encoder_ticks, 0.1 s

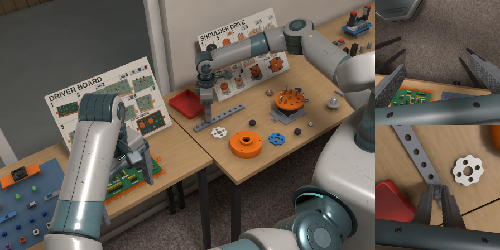R joints 94 35 -108 80 96 -75 8, 700 -256 41, -1 0 -100, -58 81 0, 16. L joints 122 64 -88 117 117 -110 58, 447 365 357, 0 0 -100, 0 100 0, 128. Torso joints 638. Base. Camera -40 654 1046, 51 -54 -66, -77 -63 -8
3115,2443,816,2958,3140,1195,2142,16,3432,2780,1049,3379,3382,793,2708,128,638,0,0,2048

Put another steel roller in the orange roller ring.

3104,2439,814,2956,3126,1207,2148,0,3432,2780,1049,3379,3383,793,2707,128,638,0,0,2048
